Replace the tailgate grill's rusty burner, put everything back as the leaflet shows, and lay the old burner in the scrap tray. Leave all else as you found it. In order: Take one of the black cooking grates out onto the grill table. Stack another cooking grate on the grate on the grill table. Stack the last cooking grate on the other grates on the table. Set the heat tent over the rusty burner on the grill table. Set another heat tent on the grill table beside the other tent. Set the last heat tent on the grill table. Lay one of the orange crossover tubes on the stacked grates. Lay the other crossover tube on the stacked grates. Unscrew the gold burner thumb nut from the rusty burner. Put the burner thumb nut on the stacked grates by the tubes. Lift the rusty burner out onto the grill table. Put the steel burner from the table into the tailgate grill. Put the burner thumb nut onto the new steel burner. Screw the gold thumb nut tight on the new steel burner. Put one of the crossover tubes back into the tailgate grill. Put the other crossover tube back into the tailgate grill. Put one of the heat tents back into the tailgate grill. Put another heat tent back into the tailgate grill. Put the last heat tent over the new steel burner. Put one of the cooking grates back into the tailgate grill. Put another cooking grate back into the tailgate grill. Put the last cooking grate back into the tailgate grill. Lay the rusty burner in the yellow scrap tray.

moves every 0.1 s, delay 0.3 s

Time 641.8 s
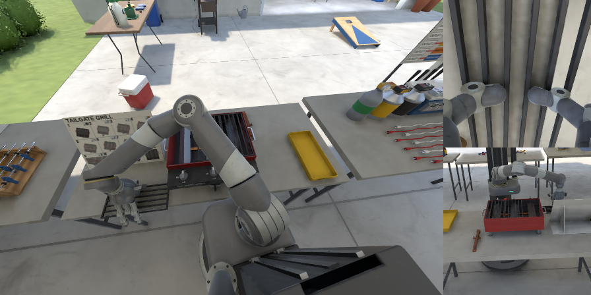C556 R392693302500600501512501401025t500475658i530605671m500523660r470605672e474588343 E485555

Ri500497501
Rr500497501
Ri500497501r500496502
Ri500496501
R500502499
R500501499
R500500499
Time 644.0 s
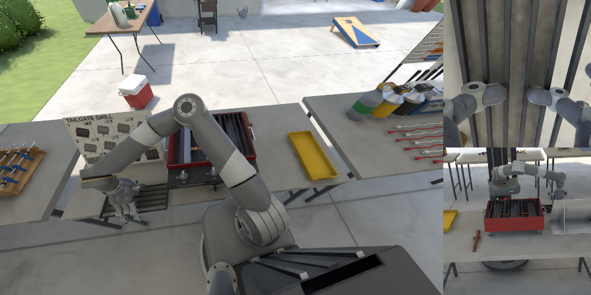C556 R392690302500600500512500401024t500475660i530594676m500522661r470594677e475586342 E485555

R500491500
R501492501
hold
hold
hold
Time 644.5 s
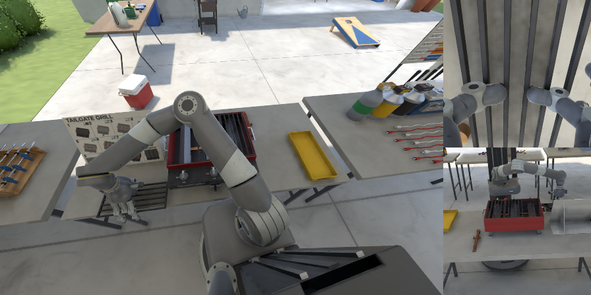C556 R392686302500600500512500401024t500475660i530594676m500522661r470594677e476583342 E485555

R501488499
R501478500501500501500e505492499
R501474500
R502476501501500500500
R502476500501500500500
R502475499
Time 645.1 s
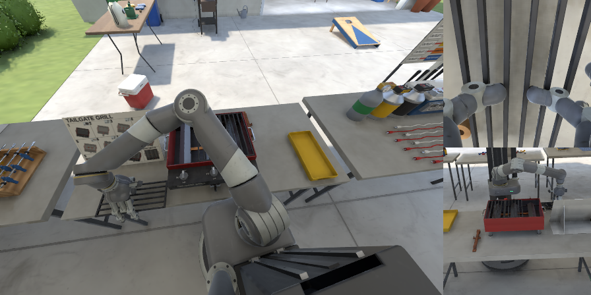C556 R392681302499600501512501401024t500475660i530594676m500522661r470594677e478580342 E485555

R502476500501501500500
R501476500
R503475500501501500500
R505473502501502500500
R505473503500502500500e510490500
